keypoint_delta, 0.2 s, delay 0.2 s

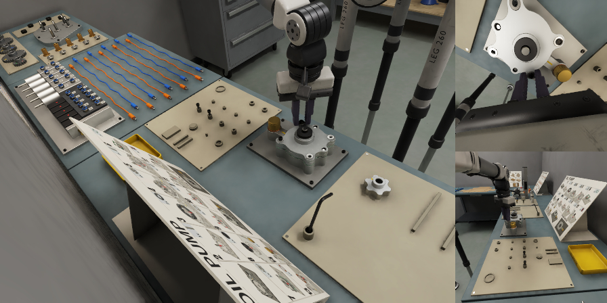R 118 462 543, 0 100 0, -100 0 -2, 17. Base. Camera 527, -9 71 70, 99 13 0

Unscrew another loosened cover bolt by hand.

R499500500495500500507500500
